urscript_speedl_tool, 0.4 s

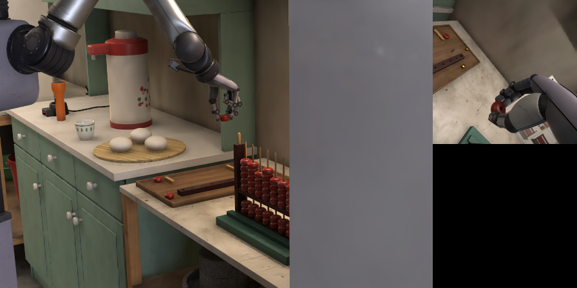R 8 378 1726, 0 100 0, 85 0 52, 17, tips 13 24 105, 20 53 105, 6 55 105, -8 36 47. Base. Camera 628, -1 25 97, 100 3 0

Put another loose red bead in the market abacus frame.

speedl(in_tool([-0.181, -0.014, -0.034, -0.01, 0.01, 0.09]), a=5)
rq_move(248)
set_thumb([0.000, 0.000, 0.000])
set_index([0.000, 0.000, 0.000])
set_middle([0.000, 0.000, 0.000])
set_ring([0.000, 0.000, 0.000])
set_base([0.000, 0.000, 0.000])
